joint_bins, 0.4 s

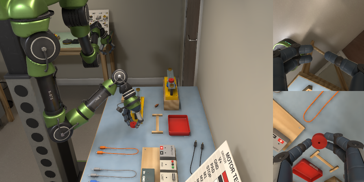R joints -34 -8 130 -42 -105 -123, 380 -105 128, 0 -4 -100, -76 64 -2, 25, tips 0 -22 145, 12 20 146, -12 20 146. L joints 95 23 94 35 -95 127, 100 759 142, 0 0 -100, 85 53 0, 22, tips 0 20 130, 12 -19 130, -12 -19 131. Torso joints 596. Base. Camera 499 -1005 851, -9 85 -51, 100 7 -5

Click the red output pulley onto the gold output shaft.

108 137 121 131 132 121 21 128 128 128 128 128 128 128 128 128 128 128 128 128 128 128 45 128 128 128 128 128 128 128 128 128 128 128 128 128
